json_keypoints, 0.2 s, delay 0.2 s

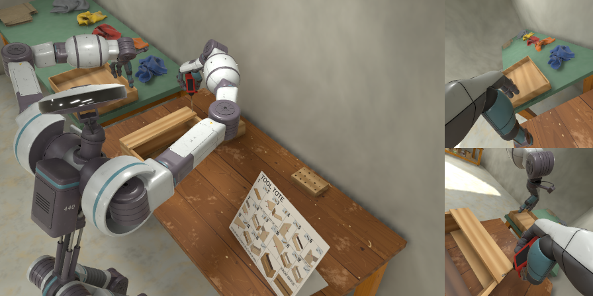R 800 261 333, -1 8 -100, -26 96 8, 31, tips -3 32 149, 31 77 153, 7 90 155. L 678 591 309, 0 1 -100, -16 -99 -1, 103, tips 22 3 153, 30 -120 154, 6 -120 154. Base. Camera -428 -1016 1500, 57 50 -66, 65 -76 -1
{"right": {"points": [801.3, 251.7, 452.8, 806.2, 236.4, 331.2, 793.0, 285.1, 335.0], "thumb": [-2.9, 32.2, 148.6], "index": [30.9, 76.7, 152.9], "middle": [7.0, 89.7, 155.3]}, "left": {"points": [678.2, 589.9, 428.9, 668.9, 530.4, 308.4, 688.1, 651.4, 309.5], "thumb": [21.6, 3.3, 152.9], "index": [29.7, -119.5, 154.5], "middle": [6.0, -119.8, 154.5]}, "base": [0.0, 0.0, 0.000]}

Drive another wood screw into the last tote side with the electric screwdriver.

{"right": {"points": [802.3, 252.5, 442.3, 804.7, 244.1, 321.3, 795.5, 278.2, 324.0], "thumb": [15.9, 75.6, 134.2], "index": [29.4, 54.4, 143.3], "middle": [6.4, 68.8, 148.3]}, "left": {"points": [678.8, 590.0, 429.1, 669.5, 530.5, 308.5, 688.7, 651.6, 309.6], "thumb": [21.3, 3.8, 152.9], "index": [29.8, -120.0, 154.5], "middle": [6.0, -120.0, 154.5]}}
